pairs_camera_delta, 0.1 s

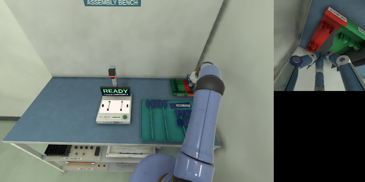R 421 -67 958, 6 26 96, -100 -2 7, 0, tips 0 -8 148, 7 4 146, -7 4 146. Base. Head 0 46. Camera 737, 0 -70 -72

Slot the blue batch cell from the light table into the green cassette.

position x=+0 y=+12 z=+11 rotation rx=+0.6 ry=+0.9 rz=+0.0 thumb thumb_x=+1 thumb_y=+8 thumb_z=-4 index index_x=-2 index_y=-6 index_z=-2 middle middle_x=+1 middle_y=-5 middle_z=-2 | base forward=+0 left=+0 turn_left=+0.0
